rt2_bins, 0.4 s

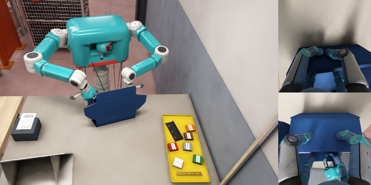R 528 -140 138, -1 34 -94, -71 66 24, 69, tips 0 -42 123, 42 0 123, 0 41 123, -41 0 123. L 500 88 42, 16 1 -99, 68 72 12, 9, tips 0 12 121, 13 0 122, 0 -11 122, -12 0 122. Base. Camera 1394 -240 1061, -66 29 -70, 34 94 7

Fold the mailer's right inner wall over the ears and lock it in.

0 128 82 122 128 128 128 106 128 127 128 129 128 128 128 130 128 127 128 128 128 128 128 128 128 128 255 128 128 128 128 128 128 128 128 128 128 128 128 128 128 128
